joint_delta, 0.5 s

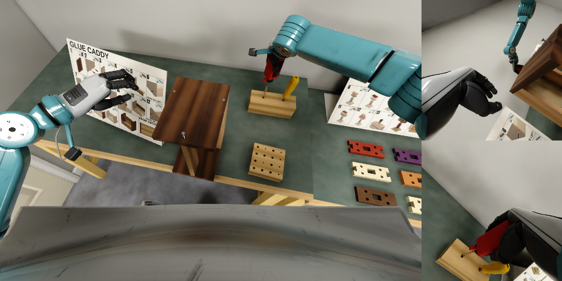R joints 74 30 -84 74 35 -65 67, 632 -212 1024, 7 -8 -99, 98 -20 8, 29, tips -9 23 119, 23 61 124, 7 72 127. L joints -9 36 8 126 90 -39 -61, 423 207 1125, 63 -42 -65, -32 62 -72, 21, tips 15 -29 124, 21 -64 126, 4 -65 125. Torso joints 441. Base. Head 0 62. Camera 95 0 1479, 47 0 -88, 0 -100 0

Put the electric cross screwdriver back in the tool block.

R488491499482490514502488t521528495i496486494m499487495 L502500498499499500501501t500501500i500500500m500500500 B500500500
